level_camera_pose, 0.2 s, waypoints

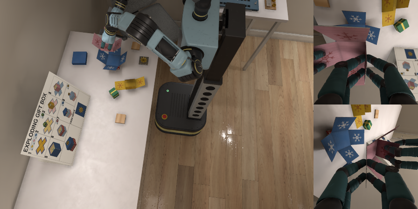R -241 1098 880, -40 55 -73, -3 -81 -59, 0, tips 18 -4 130, 19 7 130, -19 6 130, -19 -5 130. L -253 1079 767, -34 94 0, -7 -2 -100, 0, tips 19 5 131, 19 -5 130, -19 -7 131, -19 4 131. Base. Camera 2118, 2 93 37, 100 -2 0
R440774470460555427497419441000t500500500i500500500m500500500r500500500 L437770442466594500493498400000t500500500i500500500m500500500r500500500 B500500500

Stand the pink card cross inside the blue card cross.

Rt500513494i500484491m500477486r500519489 L437770444465592485494481402001t500485492i499526482m499515493r500483490
